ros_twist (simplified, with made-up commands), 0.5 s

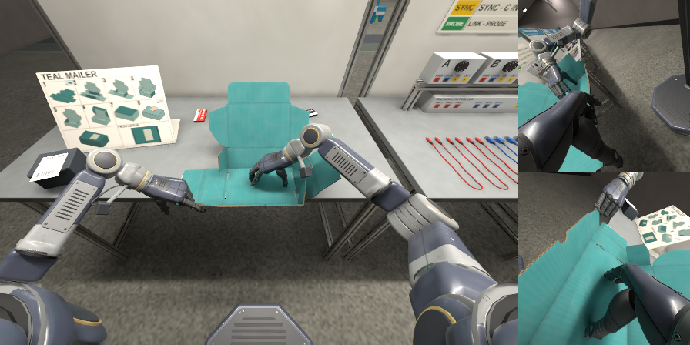R 521 -36 875, 2 2 -100, 8 100 2, 96, tips 16 -9 123, 21 104 125, 4 106 125, -13 106 122, -28 104 102. L 405 229 885, -1 -14 -99, 3 99 -14, 72, tips 15 12 123, 15 -105 124, 6 -43 74, -10 -40 66, -22 -39 60. Base. Head 0 49. Camera 110 0 1401, 66 0 -75, 0 -100 0

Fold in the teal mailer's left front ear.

right_twist: {linear: {x: 0.000, y: 0.000, z: 0.000}, angular: {x: 0.00, y: 0.00, z: 0.00}}
right_gripper: {position: 0.096}
right_thumb: {thumb_x: 0.000, thumb_y: 0.000, thumb_z: 0.000}
right_index: {index_x: 0.000, index_y: 0.000, index_z: 0.000}
right_middle: {middle_x: 0.000, middle_y: -0.002, middle_z: 0.001}
right_ring: {ring_x: 0.000, ring_y: 0.000, ring_z: 0.000}
right_little: {little_x: 0.000, little_y: 0.000, little_z: 0.000}
left_twist: {linear: {x: 0.105, y: -0.040, z: 0.030}, angular: {x: 0.00, y: 0.00, z: 0.00}}
left_gripper: {position: 0.072}
left_thumb: {thumb_x: 0.000, thumb_y: 0.000, thumb_z: 0.000}
left_index: {index_x: 0.000, index_y: 0.000, index_z: 0.000}
left_middle: {middle_x: 0.000, middle_y: 0.000, middle_z: 0.000}
left_ring: {ring_x: 0.000, ring_y: 0.000, ring_z: 0.000}
left_little: {little_x: 0.000, little_y: 0.000, little_z: 0.000}
cmd_vel: {linear: {x: 0.000, y: 0.000}, angular: {z: 0.000}}
head: {pan: 0.00, tilt: 0.00}
